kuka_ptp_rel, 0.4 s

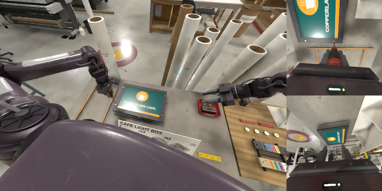R joints 81 58 -87 86 -65 36 30, 517 -185 1176, -6 70 -71, -100 -8 1, 47. L joints 67 84 -78 117 -81 -7 -142, 364 375 1100, 1 0 -100, -100 -9 0, 29. Torso joints 945. Base. Head 23 57. Camera 120 28 1642, 50 21 -84, 39 -92 0

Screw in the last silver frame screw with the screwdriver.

L: PTP_REL {A1 -1.04, A2 -0.25, A3 1.19, A4 0.11, A5 -0.35, A6 -0.13, A7 22.25}
L: GRIP(0.5)
